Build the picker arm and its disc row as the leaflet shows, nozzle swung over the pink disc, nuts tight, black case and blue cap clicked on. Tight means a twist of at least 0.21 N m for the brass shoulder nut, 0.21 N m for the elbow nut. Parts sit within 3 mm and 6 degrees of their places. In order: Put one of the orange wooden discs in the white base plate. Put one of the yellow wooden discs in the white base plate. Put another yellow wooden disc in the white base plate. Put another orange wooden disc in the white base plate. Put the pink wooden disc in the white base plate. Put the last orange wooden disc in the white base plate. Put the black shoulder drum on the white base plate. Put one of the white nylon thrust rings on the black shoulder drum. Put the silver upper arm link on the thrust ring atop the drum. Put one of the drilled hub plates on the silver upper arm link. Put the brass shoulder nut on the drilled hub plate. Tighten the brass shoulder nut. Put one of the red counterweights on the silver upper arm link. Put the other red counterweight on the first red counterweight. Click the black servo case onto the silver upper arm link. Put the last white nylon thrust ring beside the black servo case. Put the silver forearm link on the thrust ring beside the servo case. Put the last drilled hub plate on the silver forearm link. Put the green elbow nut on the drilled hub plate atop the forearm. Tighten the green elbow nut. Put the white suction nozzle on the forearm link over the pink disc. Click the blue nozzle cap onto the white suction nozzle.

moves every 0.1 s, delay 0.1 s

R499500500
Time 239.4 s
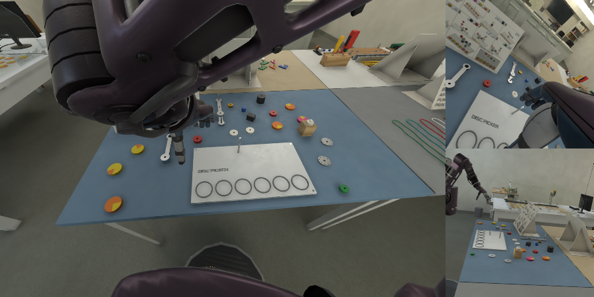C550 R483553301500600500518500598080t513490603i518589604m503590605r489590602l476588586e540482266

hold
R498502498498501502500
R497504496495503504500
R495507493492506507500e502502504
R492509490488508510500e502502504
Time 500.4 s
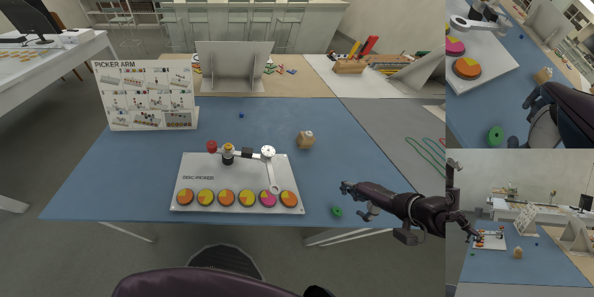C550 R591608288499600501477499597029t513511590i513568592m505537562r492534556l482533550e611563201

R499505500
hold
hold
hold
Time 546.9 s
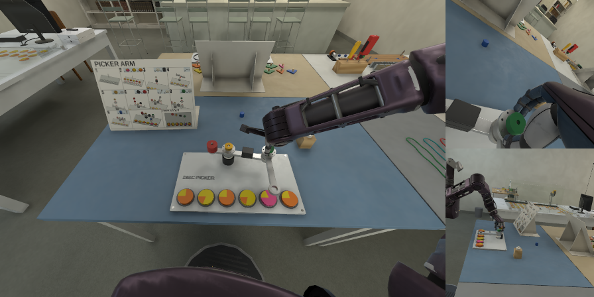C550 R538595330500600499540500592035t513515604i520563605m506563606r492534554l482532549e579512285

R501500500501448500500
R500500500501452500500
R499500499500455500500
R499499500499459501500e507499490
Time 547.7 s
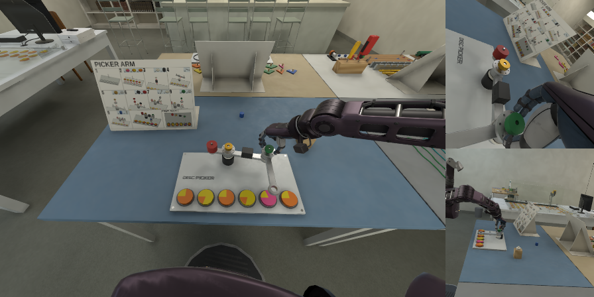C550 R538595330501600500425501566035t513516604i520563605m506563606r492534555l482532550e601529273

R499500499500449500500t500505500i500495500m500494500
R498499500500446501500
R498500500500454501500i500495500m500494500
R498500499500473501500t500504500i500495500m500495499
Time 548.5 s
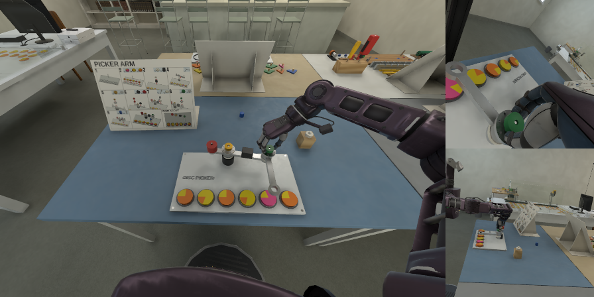C550 R538595330499600500402499481025t512520605i520558605m505557605r492534555l482532550e596545283

Rt501514496i499492498m500492497r500500497l501500498
R499499499t501510497i499495499m500494498l501500498
Rr500500498
R499499499500508500500t501515496i499493498m499492497r500500498l500500498e504495495
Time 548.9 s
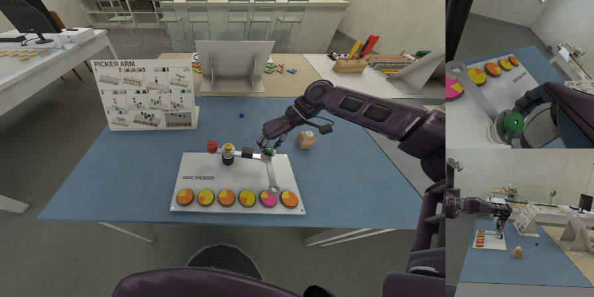C550 R538595330500600500402500481023t513521604i520557605m506556605r492534552l483533547e596545282

R499500499500530499500t502519494i499491497m499490496r500500498l500500498
R500499499500547499500t502520494i499490497r500500498
R499499499500550500500t503521493i499489497m500490496r500500498l500501498e515477476
R499499499500547501500t504523492i498488497m500488496r500501498
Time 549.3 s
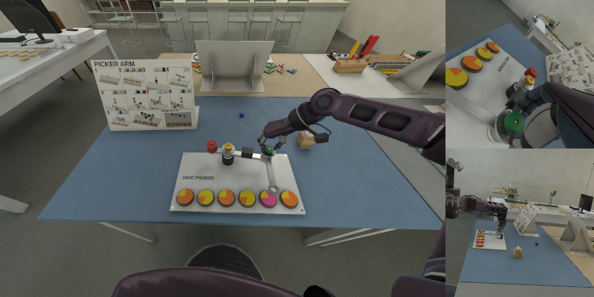C550 R538595330501600500403501525021t511522604i520557605m505555605r492533550l482533545e600542277

R499499499501544500500t506527490i498486496m500487495e501468488
R498499499500541500500t506526490l500501499e499477493
R498499498500539500500t506524491i498487496m500488495r499501499e500496498
R498500499500544500500t507523492i498489497m500489496e501513504
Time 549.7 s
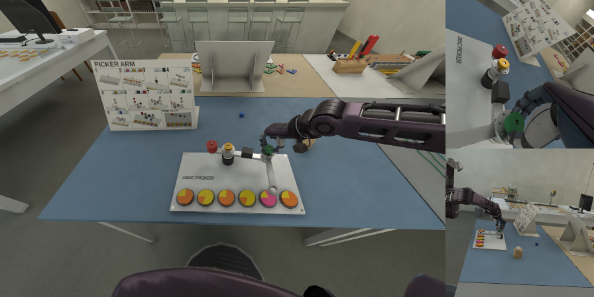C550 R538595330501600500430501571020t510522604i520556605m505555605r492534548l482534543e602531272

R499499500501551500500t508521493i498490497m500490496
R498498500502542500500t508519494i498491497r500501499
R498499500502522500500t508518494m499491496
R498499500t508517495i498492498m499491497
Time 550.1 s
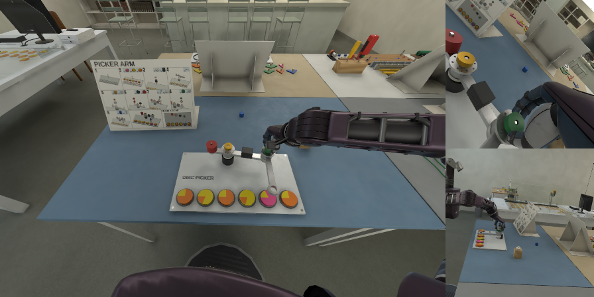C550 R538595330500600500487500599020t510522604i520556605m506555605r491535547l482535543e600534276

Rm499492497
Rt509517495
R498499500500505499500t509522493i498490497m500490496
R498499500499522500500t510527489i498487495m500487494
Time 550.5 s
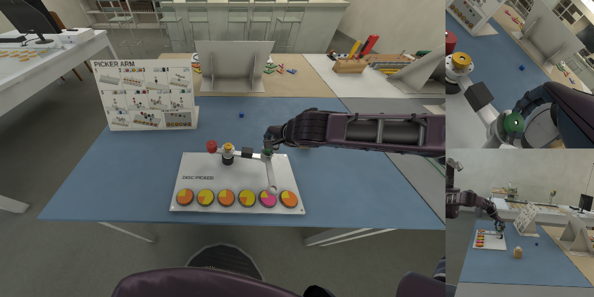C550 R538595330500600501489499599021t510522604i520556605m505555605r491536547l482535543e599534276

R498499500499534500500t509528488i498486495e478487521
R498499500500526499500t510530488i498484495m499485494
Rt510531487
Rt512531487m499484494
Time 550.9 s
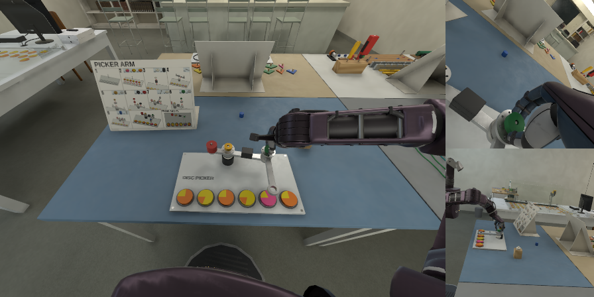C550 R538595330500600500523500597019t509522604i520555605m505554605r491536547l482535543e594531282

R498499500500501500500t512530488i497486495m499485494
R498499500t512527489m499486494
Rt512524491i498488496m499488495
R498500499500512500500t512523492i498489497m500489496e487487507
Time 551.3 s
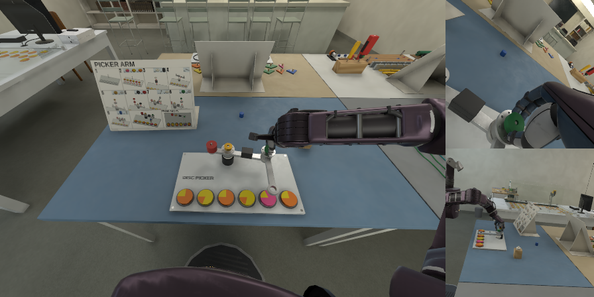C550 R538595330500600500523500597019t509522604i520555605m505554605r491536547l482535543e593531283

R498500499500531500500t512522493m500490496e466471518
R497499500500533499500e464471518
R497499500500520499500t512521493i498489497
Rt512520493i498490497m500490496
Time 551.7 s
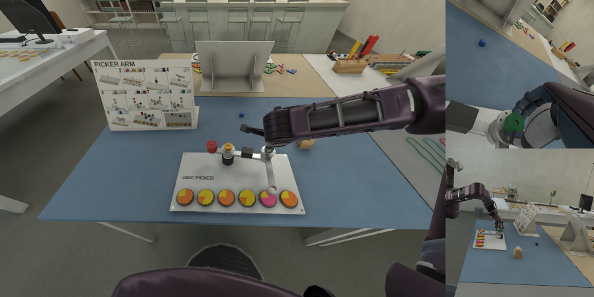C550 R538595330500600500551500586020t510522604i520555605m505554606r491536547l482535543e584523287

Rt512520494
hold
R498500500500505500500t513522493i498489497e494495502
R498500500499522500500e475483509
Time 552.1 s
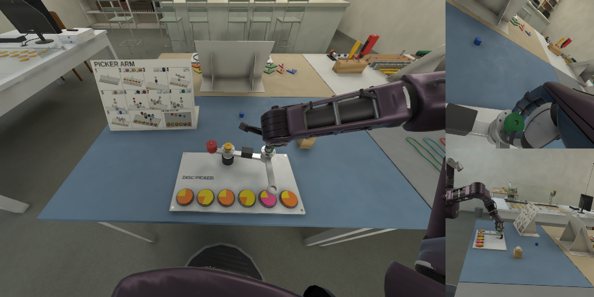C550 R538595330500600501556500583020t510522604i519555605m505554606r491536547l482535543e582522288

R498499500499535500500e460477513
R497499501500527499500
hold
R498499501500503500500t513520493
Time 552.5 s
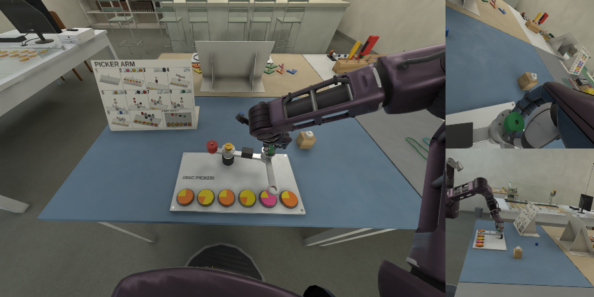C550 R538595330500600500580500561020t509522604i520556606m505555606r491536547l482535543e572516291

hold
R498500501
R498500501500513500500e484492503
R498500500500532500500e466485506
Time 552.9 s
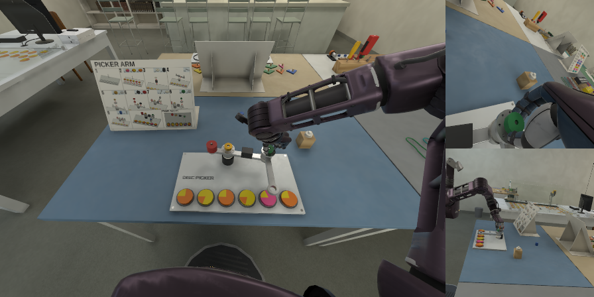C550 R538595330500600500580500560020t509522604i520555606m505555606r491536547l482535543e571516292

R497499501500533500500e466488507
R497499501500519500500
hold
hold
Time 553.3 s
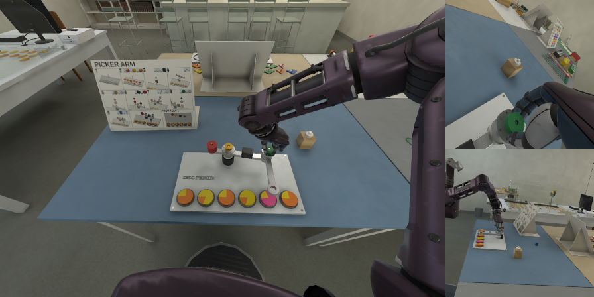C550 R538595330500600500596500529020t507522604i520555606m505555606r491536547l482535543e561512293

R498500501500504499500
R498500501500520500500e481497503
R498500501500535500500e469494504
R498499501500530500500
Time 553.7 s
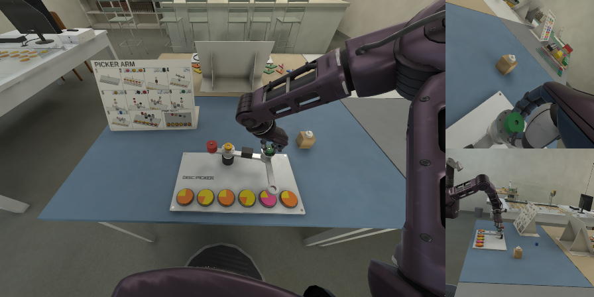C550 R538595330500600500598500520020t507522604i520555606m505555606r491536547l482535543e558511294

hold
Rt516519495m499487495
hold
hold
R498499500t509510499i499495499m500494498e495497499
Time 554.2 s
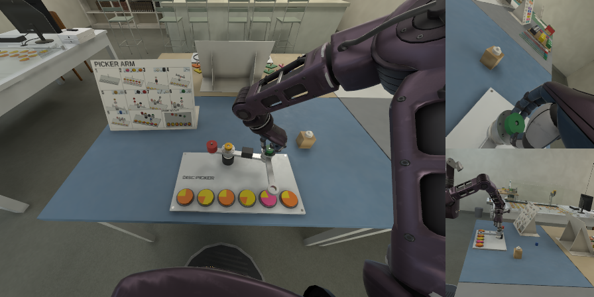C550 R538595330500600501600500495020t505522604i520555606m505556606r491536547l482535543e553510294

Rt500501500i500501500m501500500e492495499
Rt500498500i500503500m500502500
R498500500499498500500t501496500i500505500m500504500
R499500499499479500500t504492500i500508500m499507499r500500501l500500501
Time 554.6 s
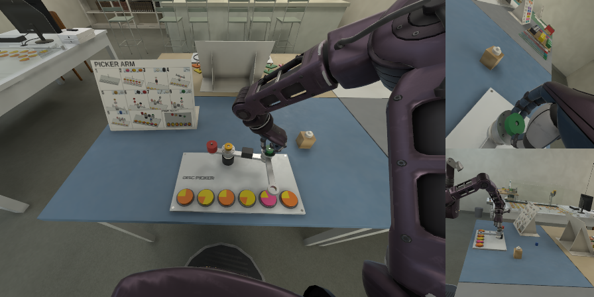C550 R538595330500600501600500494023t503521604i520557606m506558606r491536547l482535543e551509294

R499500499500458500500t507493501m500507499r500497503l501498502
R499499498500446500500t506497500i500503499m500504499r500498505l500499504e531493487
R499499498500444500500t506507501i500493500m500495500r500499507l500499506e543499485
R499500499500444500500t503507500i500494500m500489500e552507484
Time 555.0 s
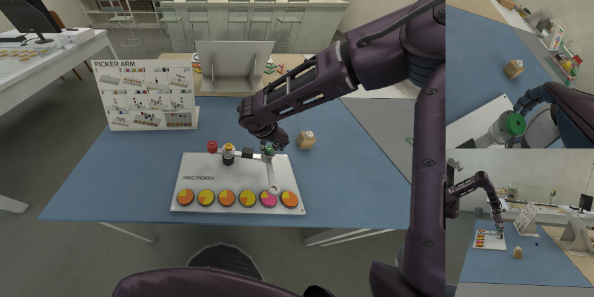C550 R538595330500600500591500542037t509514604i520564606m505565605r492533550l482533545e558506291

R499500499500448500500t502506500i500495500m500495500e559518483
R499499499501466500500t501505500i500495500m500495500
R500500500t501513497i499493499m500495498
R498500500500498500500t502525491i498487496m500489495r500500498l501500498
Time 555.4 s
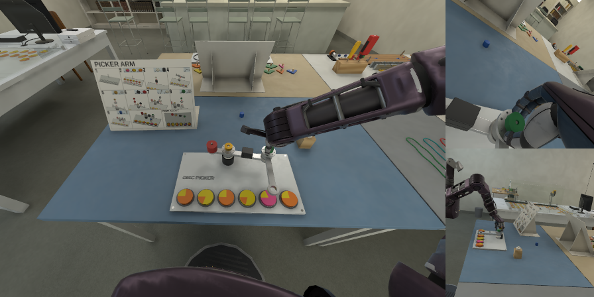C550 R538595330500600500544500590025t513520605i520557606m505557606r492534555l482533550e577511285

Rt502531487i498485494m500487494
Rt503526490i498487495m500489495r500500498
R499499501500511501500t504529488i498485495m499487494r500500498l500500498
R499499501500529500500r500500498
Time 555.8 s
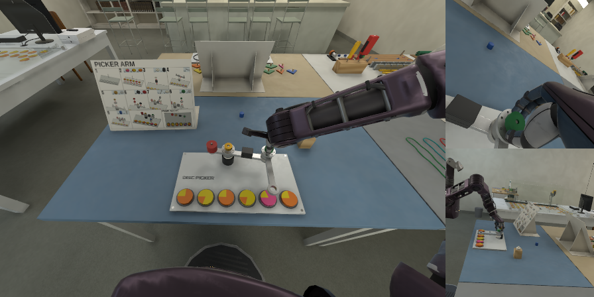C550 R538595330500600500542500591021t512523604i521556605m505556605r492534553l482533548e578511285

R499499501500533500500t504526489i497486495m500489495r500500498l500500498e475497513
R499499500500521499500t507528488m500488494r500500498l501501498
Rt511526490i497488496m500487495r500500498
Rt512527490i498489496r500500498l500501498
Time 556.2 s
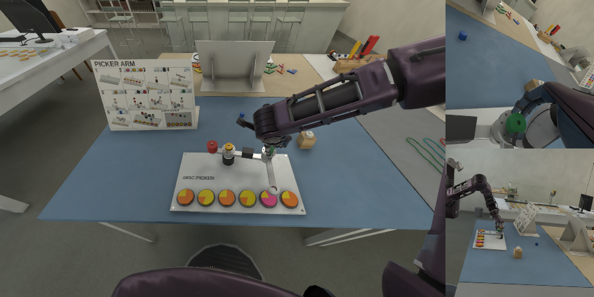C550 R538595330500600500570500572020t506523604i520554605m505557605r492534551l482533545e571511289

Rt512527489r500501498
R501499499500504500500e496497500
R501499499500520500500e479492505
R501499499500534500500
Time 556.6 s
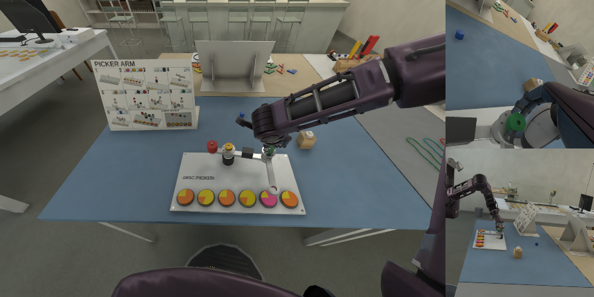C550 R538595330500600500571500570020t510523604i521554605m505557605r492534548l482534544e570510289

R500499499500528499500m499486494r500501499l500501499
R501499498500513500500
R502499497500504500500t513526490m498483493
hold
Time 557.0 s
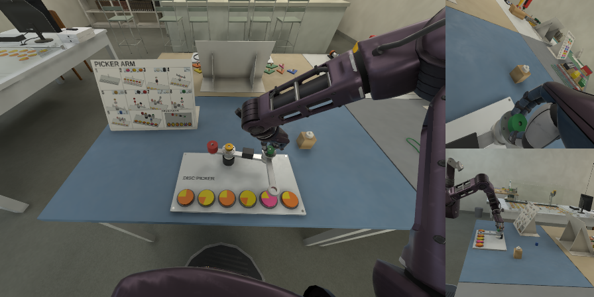C550 R538595330500600500590500544019t507524603i521552604m506559605r492535548l482535543e563510291

hold
Rt508514496i499496499m500491497
R502498497t499500500i500501500m501500500
Rt500498500i500502500m500502500
Rt500496500i500504500m500504500
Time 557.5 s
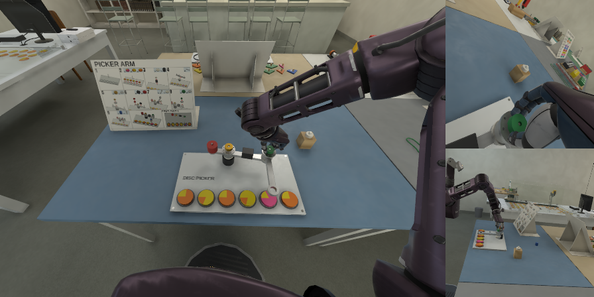C550 R538595330500600500590500543020t507523604i521552604m506559605r492535547l482535543e562510292

Rt502492500i500508500m500508500r500500501l500499501
Rt504492500i500510500m500505500r500499504l501497503
Rt504495501i499508501m499502500r500499503l500499503
R499497500t503499501i499503501m499499500r500499505l500499503
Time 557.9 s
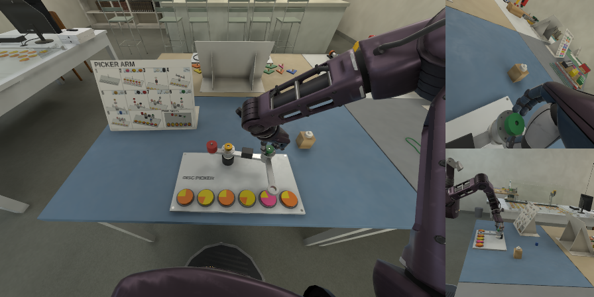C550 R538595330500600500591500542036t509515604i521561605m506566605r492535549l482534544e562510292

R500486500l500501503e500490493
R503475502500499500500t501498500i499502500m500502500r500500504e500481486
R516473509500496500500r500500502l500500502e507479481
R531478518500491500500t501498500e519487482
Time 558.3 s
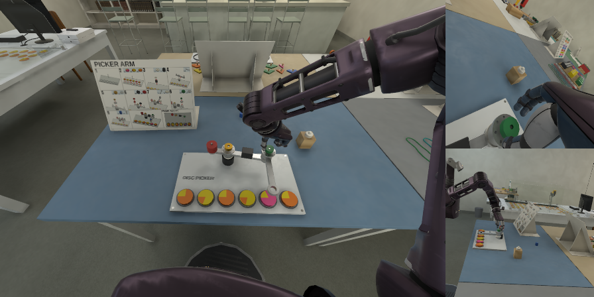C550 R539590331500600500590500543039t512513605i520565606m505565605r492534554l482534548e562506289

R541486525500484500500i500501500r500500501e532498483
R544493527500478500500l501499501e544511484
R544497527501475500500e553525484
R544499527501474500500l500500501e556536483
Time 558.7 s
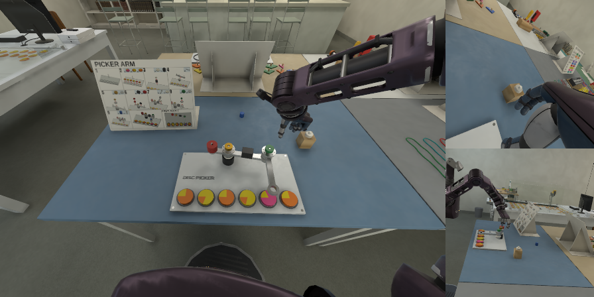C550 R554583340500600499580501560043t512511605i520567605m505567605r492534555l482533549e574505282

R545500527501474499500e551542483
R544503527501474499500e543544484
R543507526501474500500e534544487
R542513525501474500500e523536491
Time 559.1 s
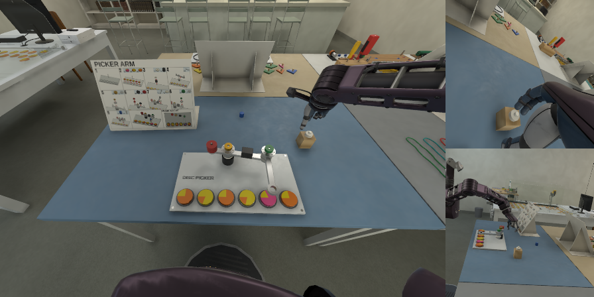C550 R572583352500600499553501585043t512511605i520567605m505567605r492534556l482533550e594520276

R535520521501475500500e514529495
R526525516501476500500
R515525510501480500500
R507521505501486500500
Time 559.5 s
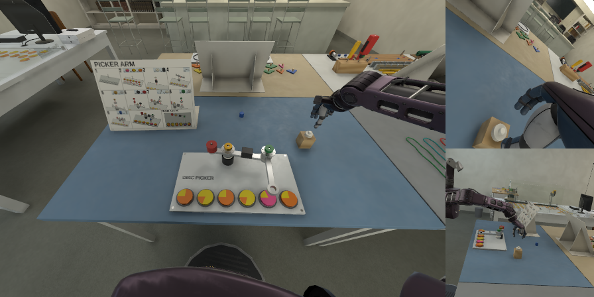C550 R586591361500600499520501598043t512511605i520567605m505567605r492534556l482533550e601533275

R501513501501493500500
hold
R498500499
hold
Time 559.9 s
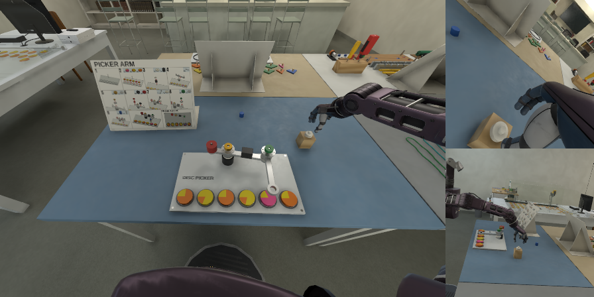C550 R589597362500600500507500600043t512511605i520567605m505567605r492534556l482533550e601538275

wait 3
R498499499
hold
R498499499
hold
hold
R499509499
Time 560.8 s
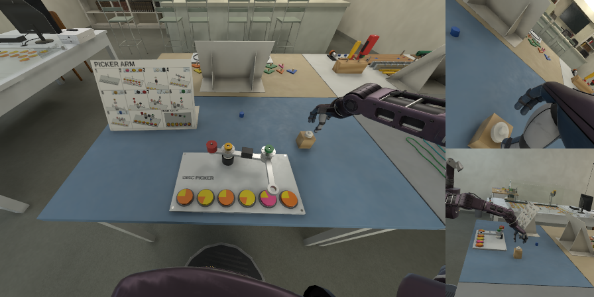C550 R588597362500600500508500600043t512511605i520567605m505567605r492534556l482533550e601538275

R499520499500499500500
R500524499
R500521499t500505500i500495500m500495500
R499515499
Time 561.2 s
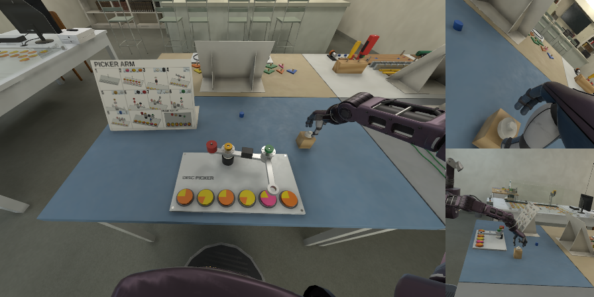C550 R588605362500600500507500600043t512511605i520567605m505567605r492534556l482533550e601541276

R498508499t500505500i500495500m500495500
R498504499t500505500i500494500m500495500
Rt500505500i500495500m500495500
R499499499t500505500i500494500m500495500
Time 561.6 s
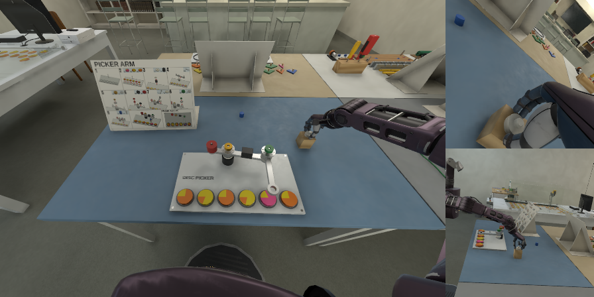C550 R588608362500600500507500600030t513518605i520560606m505560605r492534556l482533550e601543276

Rt500505500i500494500m500495500
Rt500500499i500494500m500499500
Rt500505499i500498499m500498499
Rt501513497i499496498m500495498r500500498l501500499
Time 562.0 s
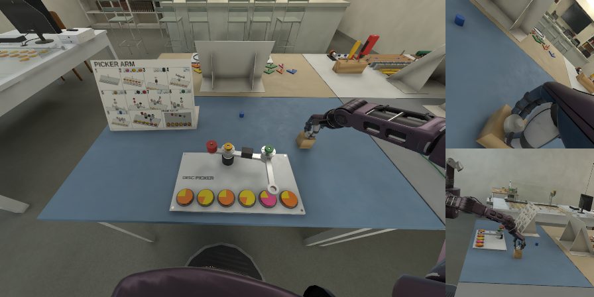C550 R588608362500600500507500600025t512518605i520555606m505557606r492534556l482533550e601543276

R499498499t501516496i499495498m500494497l501500498
R499494499r500500497e499494501
R499489499m500493498l500500498
R498480499t501513497i499493498r500500498l500500498
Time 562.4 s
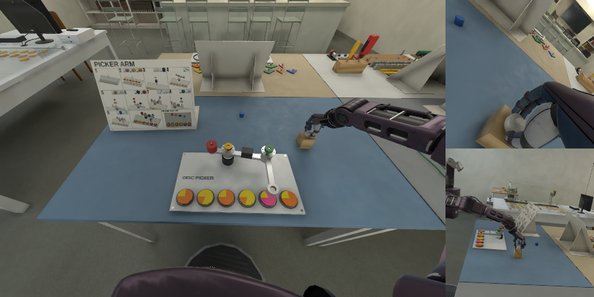C550 R588607362500600500507500600023t513521604i520556605m505558605r492534553l483533548e601542276

R499472499r500500498l500500498
R499469499
R499470499r499500498l500500498
R499475499
